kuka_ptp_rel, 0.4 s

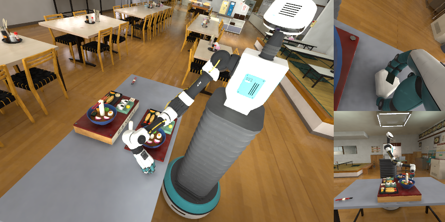R joints 26 19 59 53 -92 -99, 447 -290 779, 1 0 -100, 2 100 0, 48, tips 15 15 124, 24 78 125, 6 78 125, -10 40 66, -22 39 59. Torso joints 439. Base. Camera 856 -74 1602, -71 -29 -64, -50 85 17

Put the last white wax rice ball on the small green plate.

GRIP(30.7)
SET_thumb({thumb_x 0.1, thumb_y 3.6, thumb_z 0.2})
SET_index({index_x 0.1, index_y -2.8, index_z 0.1})
SET_middle({middle_x 0.0, middle_y -2.7, middle_z 0.2})
